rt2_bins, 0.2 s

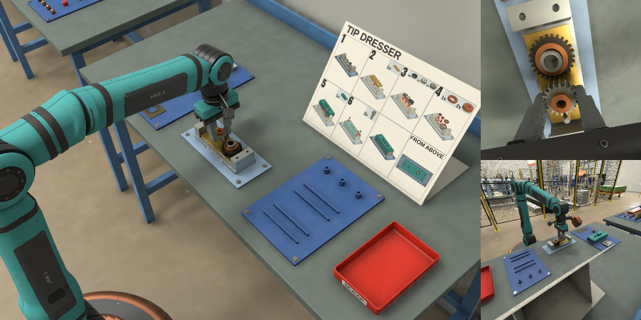R 624 -107 64, 0 0 -100, -94 35 0, 37. Camera -177 -740 1018, 56 40 -72, 52 -85 -7

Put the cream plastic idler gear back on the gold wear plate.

0 128 128 124 128 128 128 197
